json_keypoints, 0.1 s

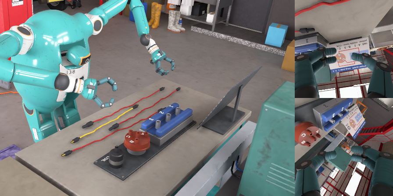R 487 -113 243, 67 69 -26, -28 56 78, 32, tips 0 -25 130, 12 24 131, -12 24 131. L 430 451 166, 78 2 -62, 15 97 21, 33, tips 0 26 130, 12 -24 130, -12 -24 130. Base. Camera 1305 -1166 922, -47 76 -45, 82 57 10
{"right": {"points": [405.7, -195.7, 273.7, 493.9, -127.2, 222.6, 479.1, -97.9, 263.1], "thumb": [0.0, -25.3, 129.7], "index": [11.5, 23.9, 130.7], "middle": [-11.5, 23.9, 130.6]}, "left": {"points": [335.9, 448.5, 240.5, 433.8, 476.0, 171.6, 426.1, 425.0, 160.6], "thumb": [0.0, 25.7, 129.7], "index": [11.5, -24.2, 130.3], "middle": [-11.5, -24.2, 130.4]}, "base": [0.0, 0.0, 0.000]}

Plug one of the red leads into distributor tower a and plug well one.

{"right": {"points": [408.4, -184.6, 253.7, 492.1, -126.3, 185.3, 494.5, -100.1, 230.7], "thumb": [0.0, -25.1, 129.4], "index": [11.5, 24.2, 131.2], "middle": [-11.5, 24.2, 131.2]}, "left": {"points": [333.9, 459.6, 236.5, 420.8, 502.2, 160.9, 425.6, 450.3, 155.3], "thumb": [0.0, 26.3, 129.7], "index": [11.5, -24.4, 130.1], "middle": [-11.5, -24.4, 130.1]}, "base": [-0.2, 0.1, 0.000]}
